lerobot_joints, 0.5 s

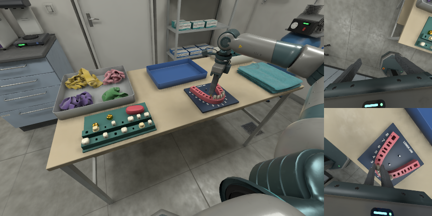R joints 104 78 -100 101 -87 93 -8, 515 -551 91, 0 0 -100, 51 -86 0, 18. L joints 116 71 -84 116 112 -113 69, 440 421 264, 0 0 -100, 33 -94 0, 128. Torso joints 630. Base. Head -28 44. Camera 127 -39 519, 64 -33 -69, -46 -89 0
{"right_j1.pos": 103.9, "right_j2.pos": 77.9, "right_j3.pos": -99.6, "right_j4.pos": 100.9, "right_j5.pos": -86.6, "right_j6.pos": 93.2, "right_j7.pos": -7.6, "right_grip.pos": 14, "left_j1.pos": 115.9, "left_j2.pos": 71.5, "left_j3.pos": -84.1, "left_j4.pos": 116.5, "left_j5.pos": 112.3, "left_j6.pos": -113.1, "left_j7.pos": 69.4, "left_grip.pos": 100, "t1.pos": 630.1, "forward.pos": 0.0, "left.pos": 0.0, "turn_left.pos": 0.0, "pan.pos": -27.6, "tilt.pos": 43.8}

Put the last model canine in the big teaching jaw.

{"right_j1.pos": 102.8, "right_j2.pos": 77.9, "right_j3.pos": -99.9, "right_j4.pos": 101.1, "right_j5.pos": -87.1, "right_j6.pos": 91.8, "right_j7.pos": -7.6, "right_grip.pos": 0, "left_j1.pos": 115.9, "left_j2.pos": 71.5, "left_j3.pos": -84.1, "left_j4.pos": 116.5, "left_j5.pos": 112.3, "left_j6.pos": -113.1, "left_j7.pos": 69.4, "left_grip.pos": 100, "t1.pos": 630.1, "forward.pos": 0.0, "left.pos": 0.0, "turn_left.pos": 0.0, "pan.pos": -27.5, "tilt.pos": 43.7}
